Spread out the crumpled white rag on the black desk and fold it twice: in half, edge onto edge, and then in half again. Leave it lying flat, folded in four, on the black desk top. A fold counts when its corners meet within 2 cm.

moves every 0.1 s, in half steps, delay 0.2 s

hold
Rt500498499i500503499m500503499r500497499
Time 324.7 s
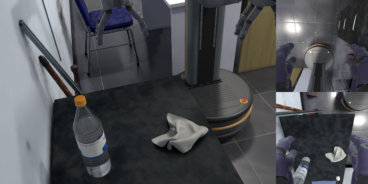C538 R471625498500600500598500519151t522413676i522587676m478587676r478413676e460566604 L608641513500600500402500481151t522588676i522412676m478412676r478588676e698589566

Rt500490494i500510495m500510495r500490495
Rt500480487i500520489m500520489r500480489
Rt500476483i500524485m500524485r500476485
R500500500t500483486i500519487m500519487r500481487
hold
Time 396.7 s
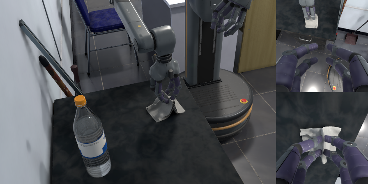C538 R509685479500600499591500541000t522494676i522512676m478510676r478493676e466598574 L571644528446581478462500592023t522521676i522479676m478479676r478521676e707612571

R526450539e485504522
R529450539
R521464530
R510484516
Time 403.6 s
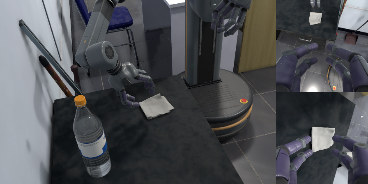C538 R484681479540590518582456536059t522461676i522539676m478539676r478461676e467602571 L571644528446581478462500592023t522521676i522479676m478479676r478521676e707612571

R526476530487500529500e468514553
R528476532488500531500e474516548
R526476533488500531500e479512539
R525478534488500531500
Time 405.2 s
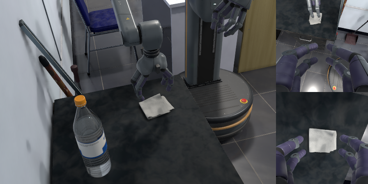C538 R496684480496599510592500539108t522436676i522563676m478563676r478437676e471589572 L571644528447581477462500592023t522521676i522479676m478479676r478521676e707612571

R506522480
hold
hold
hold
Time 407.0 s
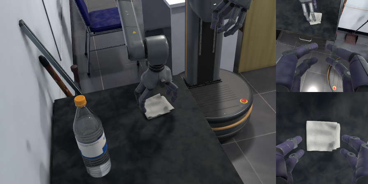C538 R498692475495599513592500539111t522435676i522565676m478565676r478435676e477591564 L571644528447581478462500592023t522521676i522479676m478479676r478521676e707612571

R500524500
R500508500
hold
Rm500501500
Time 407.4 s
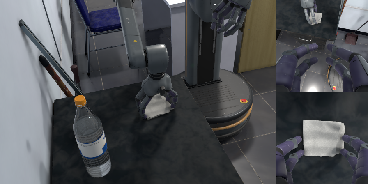C538 R498699476495599513592500539111t522435676i522565676m478565676r478435676e477592562 L571644528447581478462500592023t522521676i522479676m478479676r478521676e707612571

Rt500502500i500498500m500499500r500502500
R497502500t500505500i500495500m500495500r500505500
R496504498t500510500i500488500m500488500r500512500
R496504498t500517500i500476500m500475500r500525500
R496502498t500520499i500472498m500469498r500530498
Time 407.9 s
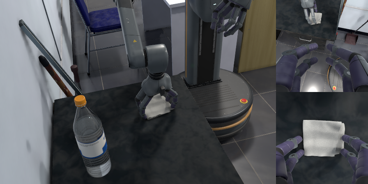C538 R497699475495599512592500539104t522438676i522562676m478563676r478437676e477592562 L571644528447581478462500592023t522521676i522479676m478479676r478521676e707612571

R494504500t500515499m500476498
R496504498t500509499i500491499m500490499r500510499
Rt500511499i500492499m500492499r500508499
Ri500496500m500495500r500504500
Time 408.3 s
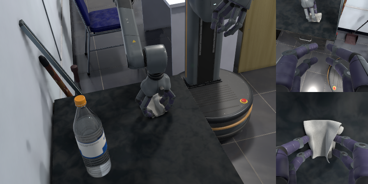C538 R496699475495599512592500539055t522460675i522534674m478534674r478465674e477593562 L571644528447581478462500592023t522521676i522479676m478479676r478521676e707612571

Ri500498500m500497500
Rm500499501r500501501
R499500501t500501501m500500501r500500501
Ri500501501m500501501r500499501
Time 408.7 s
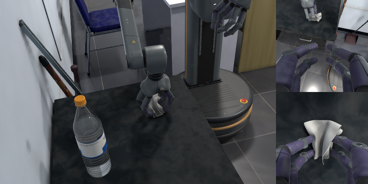C538 R496699475495599512592500539041t522469675i522530674m478530675r478470675e477593562 L571644528447581478462500592023t522521676i522479676m478479676r478521676e707612571

hold
R500502500
Rm500501501
Rr500499501
R503502500t500494501i500506501m500507502r500493502
R506502503t500481502i500519502m500520502r500480502
R510502504t500472501i500528501m500530501r500471501
R511504506t500477499i500524499m500528500r500472500
R511506506m500523498r500478498
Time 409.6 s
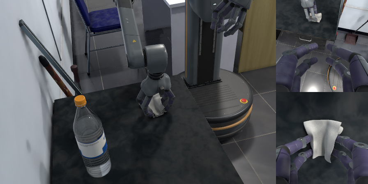C538 R498699475495599512592500539077t522451677i522548677m478545677r478455677e477592562 L571644528447581478462500592023t522521676i522479676m478479676r478521676e707612571

R511504506m500516498r500485498
R511504506i500502500m500511499
R511502506
R510500504m500502500r500499500
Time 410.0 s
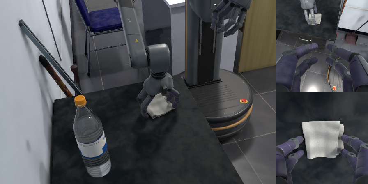C538 R500699476495599512592500539103t522439676i522561676m478568675r478432675e477592562 L571644528447581478462500592023t522521676i522479676m478479676r478521676e707612571

R508500503m500499500r500506501
Rm500497500r500507501
Rm500496501r500507501
R501502501m500495501r500506501
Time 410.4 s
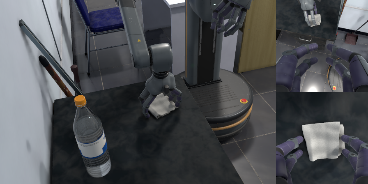C538 R502699477495599512592500539104t522439676i522562676m478568675r478434675e478591562 L571644528447581478462500592023t522521676i522479676m478479676r478521676e707612571

Rm500495501r500505501
Rm500494501r500505501
Rm500494501
Rr500504500
R499500501m500495500r500504500
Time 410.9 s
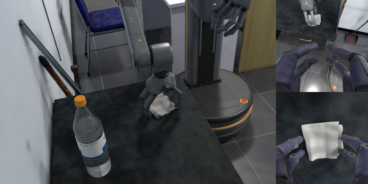C538 R502699477495599512592500539104t522439676i522562676m478563676r478438676e478591562 L571644528447581478462500592023t522521676i522479676m478479676r478521676e707612571

R499482501
R499460501t500502500i500497500m500495500r500505500
R498444510t500504500i500495500m500494500r500505500
R495444521496500498500t500504500m500496500r500503500e472492538
R489446535493498496500t500503500i500495500e443516562
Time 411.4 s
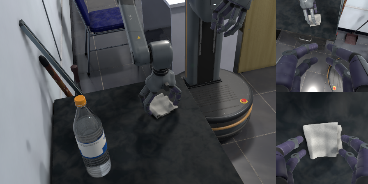C538 R502693478495599512592500539101t522440676i522561676m478558676r478443676e477589565 L571644528447581478462500592023t522521676i522479676m478479676r478521676e707612571

R483450549492496494500t500503500e426544579
R486456549490494496500i500495500m500494500r500506500e430564575
R489462544492496497500t500499500i500499500m500499500r500501500e443576562
R489466538494496497500t500501500m500501500r500499500e454588553
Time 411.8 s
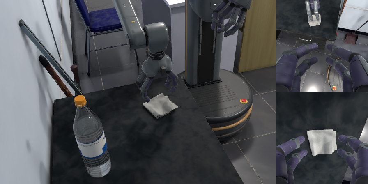C538 R500683485498600507592500540093t522444676i522556676m478555676r478445676e466593578 L571644528446581478462500592023t522521676i522479676m478479676r478521676e707612571

R492474530496496498500e468586536
R497488517e487544515
Re500500500
hold
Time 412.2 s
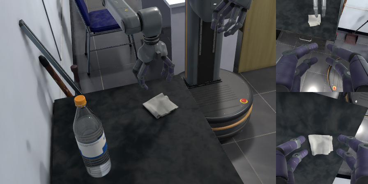C538 R498675493500600499590500543090t522445676i522554676m478554676r478446676e455615590 L571644528447581478462500592023t522521676i522479676m478479676r478521676e707612571

hold
R482512467501498499500
R466522433499496499500
R462526420500494500500
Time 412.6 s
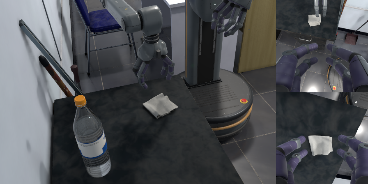C538 R498675493499600500590500543089t522445676i522554676m478555676r478446676e455613590 L572644528446581478462500592023t522521676i522479676m478479676r478521676e707612571

R462528420500494500500
R461528421497494500500
R462528426497494500500
R469530439497494500500
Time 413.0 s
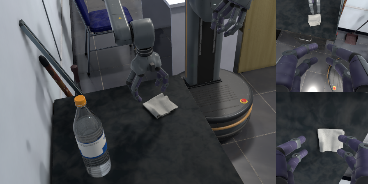C538 R490681478500600502588499547089t522446676i522554676m478555676r478446676e463599578 L571644528447581478462500592023t522521676i522479676m478479676r478521676e707612571

R478534454
R488540476
R495542491
R499532499497498500500
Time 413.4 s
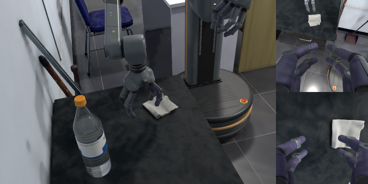C538 R483689464500600502587499550089t522446676i522554676m478555676r478446676e472599565 L571644528447582477462500592023t522521676i522479676m478479676r478521676e707612571

R503522500497496500500
R506514500497494500500
R507512502500492500500
R508508500500490500500
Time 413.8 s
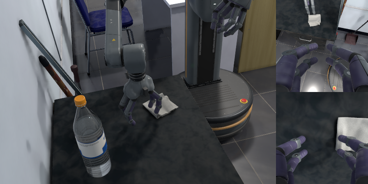C538 R483695463500600500585500552089t522446676i522554676m478555676r478446676e472600564 L571644528447581478462500592023t522521676i522479676m478479676r478521676e707612571

R511506500500488500500e497510500
R511504500500486500500e497510500
R507502502500488500500e499502501
R506500500
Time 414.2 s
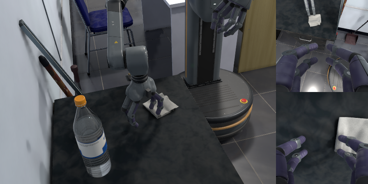C538 R485697463500600500581500559089t522446676i522554676m478555676r478446676e472602564 L571644528447581478462500592023t522521676i522479676m478479676r478521676e707612571

R501500501500498500500
hold
hold
R500504500
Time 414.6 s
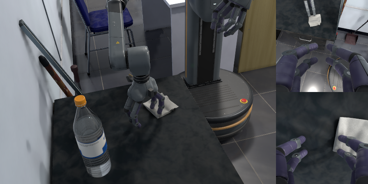C538 R486697463500600500578500562089t522446676i522554676m478555676r478446676e472601564 L571644528447581478462500592023t522521676i522479676m478479676r478521676e707612571

R501506501
R501508501
R500506500
hold
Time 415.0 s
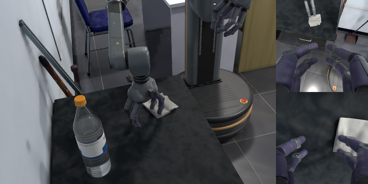C538 R486698463500600500578500563089t522446676i522554676m478555676r478446676e472602564 L571644528447581478462500592023t522521676i522479676m478479676r478521676e707612571

hold
R500490500499500501500
R500474500
R500462500
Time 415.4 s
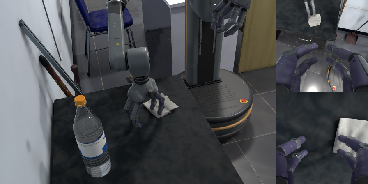C538 R486698463501600501578499563089t522446676i522554676m478555676r478446676e472601564 L571644528447581478462500592023t522521676i522479676m478479676r478521676e707612571

R503458500t500504500i500496500m500495500r500504500
R511474506500502500500t500512500i500488500m500488500r500512500
R518490513500504500500t500512500i500488500m500488500r500512500
R521500516500504500500t500512500i500488500m500488500r500512500
